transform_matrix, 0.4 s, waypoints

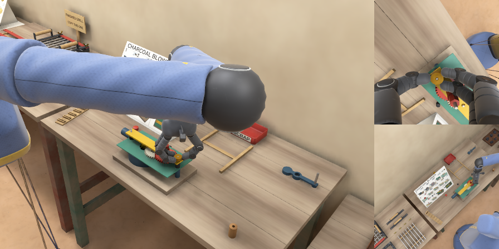R 561 -353 99, 0 0 -100, -82 57 0, 19, tips 0 -24 158, 15 18 160, -15 18 160. Base. Camera -59 -1086 889, 55 62 -56, 76 -65 4
matrix: -0.567 -0.824 -0.001 0.561 -0.824 0.567 -0.001 -0.353 0.001 0.001 -1.000 0.099; gripper: 0.019; thumb: 0.000 -0.024 0.158; index: 0.015 0.018 0.160; middle: -0.015 0.018 0.160
base: 0.000 0.000 0.000

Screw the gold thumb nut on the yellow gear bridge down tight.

matrix: -0.567 -0.824 -0.001 0.562 -0.824 0.567 -0.001 -0.353 0.002 0.000 -1.000 0.098; gripper: 0.035; thumb: 0.000 -0.030 0.158; index: 0.015 0.029 0.160; middle: -0.015 0.028 0.160
